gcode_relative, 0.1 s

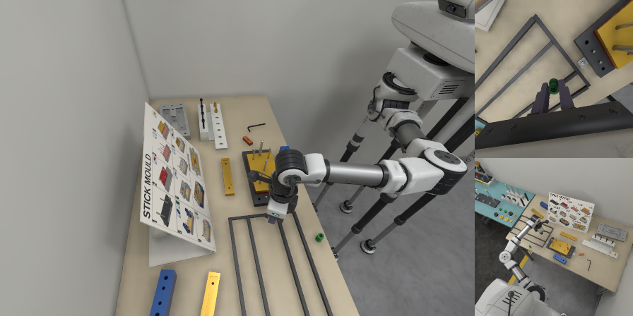R 731 289 952, 0 0 -100, -48 -88 0, 19. Base. Camera 924 589 1564, -15 -65 -74, -98 17 5

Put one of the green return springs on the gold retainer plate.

G91 G1 X-5.2 Y-21.0 Z15.0 A0.0 B0.0 C2.2 S0.0
